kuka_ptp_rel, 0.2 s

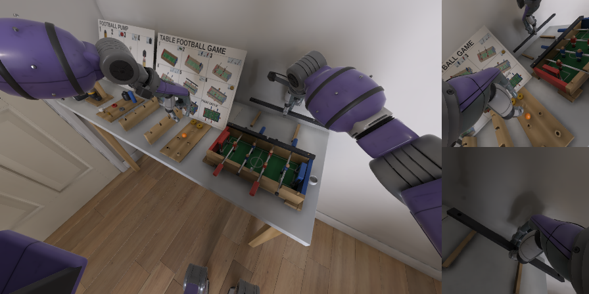R joints 100 18 -62 66 30 -81 61, 704 -117 870, 1 0 -100, 94 -35 1, 11, tips 15 34 124, 23 60 126, 6 60 125, -10 43 56. L joints 142 68 -120 112 85 -42 15, 527 242 911, 0 0 -100, -86 52 0, 13, tips 15 -27 124, 15 -67 125, 6 -44 74, -10 -40 66. Torso joints 364. Base. Head 14 52. Camera 179 19 1237, 60 15 -78, 25 -97 0

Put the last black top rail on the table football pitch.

R: PTP_REL {A1 -0.34, A2 2.31, A3 1.09, A4 9.48, A5 0.30, A6 -6.56, A7 2.37}
R: GRIP(0.0)
L: PTP_REL {A1 0.00, A2 -0.03, A3 0.00, A4 0.01, A5 -0.03, A6 -0.01, A7 0.06}
L: GRIP(13.1)
